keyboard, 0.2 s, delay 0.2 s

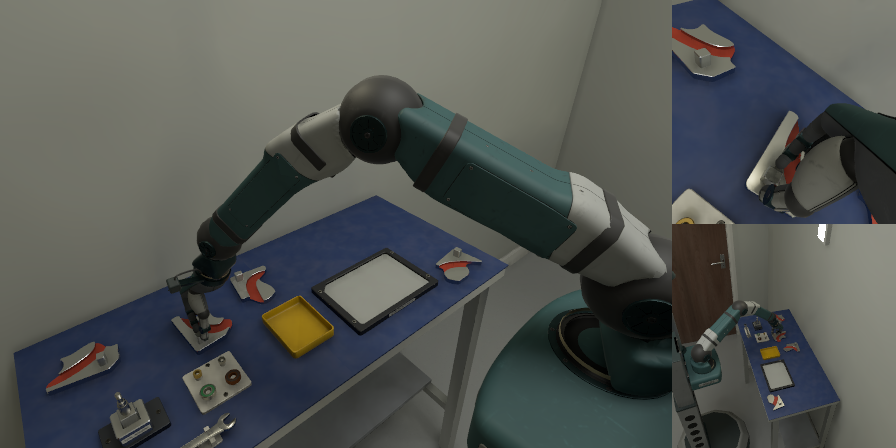R -291 603 564, 1 94 -33, -66 26 71, 12, tips 15 28 125, 15 66 126, 6 44 74. Camera 643, -2 54 84, 100 4 0

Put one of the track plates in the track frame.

> f1 x12 thumb 0 3 0 index 0 -2 0
